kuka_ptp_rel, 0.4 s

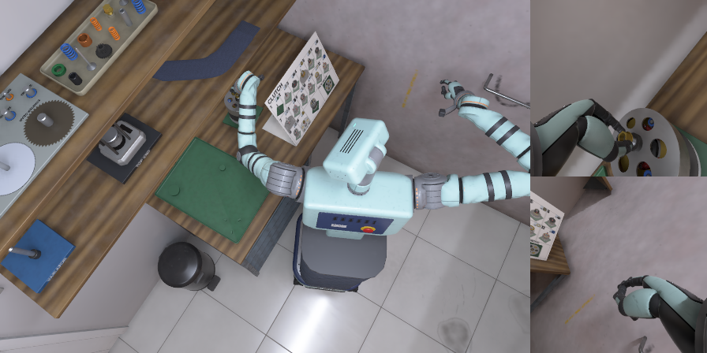R joints 44 109 -26 132 88 -59 71, 440 -317 1163, 26 2 -97, 96 9 26, 0, tips 28 65 80, 24 92 102, 4 34 54. L joints 32 36 14 96 49 -134 94, 502 499 995, -1 2 -100, -50 -87 -2, 6, tips 13 -26 104, 13 -50 105, 6 -38 53. Torso joints 288. Base. Camera -359 153 2351, 33 12 -93, 12 -99 -8

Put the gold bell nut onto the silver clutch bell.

L: PTP_REL {A1 -0.58, A2 0.01, A3 -0.14, A4 0.15, A5 -0.26, A6 0.69, A7 -0.10}
L: GRIP(0.0)
